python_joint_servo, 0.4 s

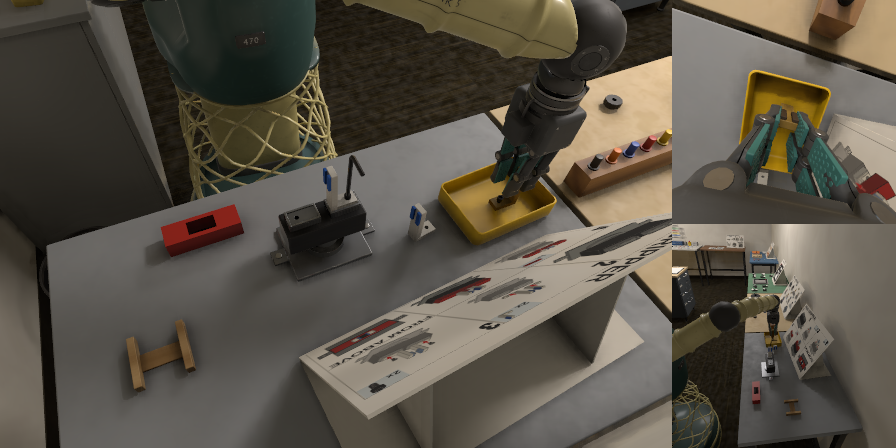R joints 122 -8 64 75 -49 -73 -26, 702 310 69, 0 0 -100, 100 10 0, 19. Torso joints 464. Camera 1069 -88 601, -55 17 -81, 30 96 0
arm.servo_j([2.130, -0.142, 1.112, 1.310, -0.861, -1.276, -0.459])
arm.gripper.move(0.019)
torso.move(0.464)

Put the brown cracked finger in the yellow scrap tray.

arm.servo_j([2.128, -0.143, 1.111, 1.310, -0.861, -1.275, -0.459])
arm.gripper.move(0.038)
